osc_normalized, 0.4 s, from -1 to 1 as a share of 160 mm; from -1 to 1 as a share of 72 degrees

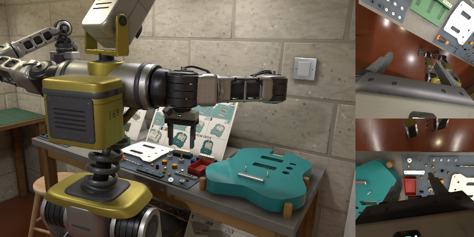R 268 -142 142, 0 0 -100, 1 100 0, 68. L 305 370 322, 0 0 -100, 0 -100 0, 110. Base. Camera -687 -487 503, 90 34 -26, 36 -93 1

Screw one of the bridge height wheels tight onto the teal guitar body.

[-0.089, -0.075, -0.360, 0.000, 0.001, 0.021, 0.62, 0.000, 0.000, 0.000, 0.000, 0.000, 0.000, -1.00, 0.000, 0.000, 0.000]
